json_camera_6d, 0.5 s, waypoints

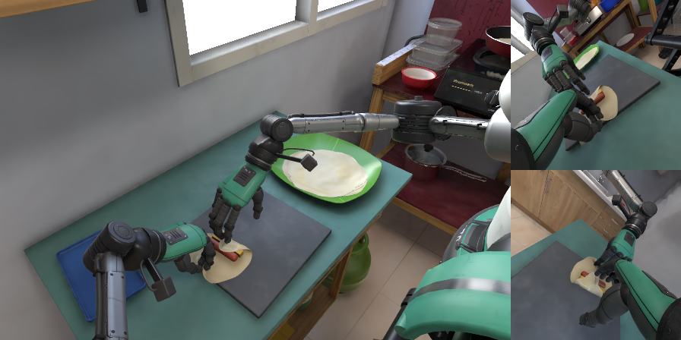R -29 119 712, -7 81 59, -67 40 -62, 81, tips 15 -1 125, 21 95 125, 4 95 125, -13 95 121, -28 95 107. L -112 196 666, 11 69 72, -69 57 -44, 0, tips 15 -42 123, 24 -56 125, 6 -56 124, -10 -42 58, -21 -41 52. Base. Camera 611, 0 -76 -65
{"right": {"position": [-0.029, 0.119, 0.712], "rotation": [0.738, 0.435, -0.516, -0.672, 0.399, -0.624], "gripper": 0.081, "thumb": [0.015, -0.001, 0.125], "index": [0.021, 0.095, 0.125], "middle": [0.004, 0.095, 0.125], "ring": [-0.013, 0.095, 0.121], "little": [-0.028, 0.095, 0.107]}, "left": {"position": [-0.112, 0.196, 0.666], "rotation": [0.716, 0.448, -0.535, -0.689, 0.574, -0.442], "gripper": 0.000, "thumb": [0.015, -0.042, 0.123], "index": [0.024, -0.056, 0.125], "middle": [0.006, -0.056, 0.124], "ring": [-0.010, -0.042, 0.058], "little": [-0.021, -0.041, 0.052]}, "base": [0.000, 0.000, 0.000]}

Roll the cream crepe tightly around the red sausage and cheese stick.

{"right": {"position": [-0.029, 0.119, 0.712], "rotation": [0.739, 0.433, -0.516, -0.670, 0.399, -0.626], "gripper": 0.081, "thumb": [0.015, -0.001, 0.125], "index": [0.021, 0.094, 0.125], "middle": [0.004, 0.095, 0.125], "ring": [-0.013, 0.095, 0.121], "little": [-0.028, 0.097, 0.107]}, "left": {"position": [-0.112, 0.194, 0.664], "rotation": [0.716, 0.452, -0.532, -0.678, 0.630, -0.378], "gripper": 0.000, "thumb": [0.016, -0.044, 0.122], "index": [0.023, -0.054, 0.124], "middle": [0.006, -0.055, 0.124], "ring": [-0.010, -0.043, 0.058], "little": [-0.021, -0.042, 0.052]}, "base": [0.000, 0.000, 0.000]}
